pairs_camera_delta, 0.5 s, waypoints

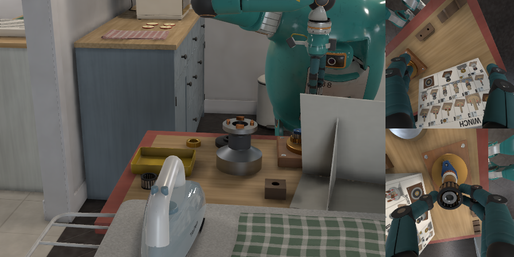R 328 -113 1438, 0 94 35, 32 -33 89, 34, tips 0 -27 145, 12 23 146, -12 24 146. L 630 -182 1347, 0 94 35, 70 25 -67, 126, tips 0 75 145, 12 -74 147, -12 -74 147. Camera 610, 0 -94 -35

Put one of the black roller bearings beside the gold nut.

R: position x=+0 y=-38 z=-15 rotation rx=+0.0 ry=+0.0 rz=+0.1 grip=-14 thumb thumb_x=+0 thumb_y=+13 thumb_z=-4 index index_x=+0 index_y=-9 index_z=-3 middle middle_x=+0 middle_y=-9 middle_z=-3 | L: position x=+0 y=+0 z=+0
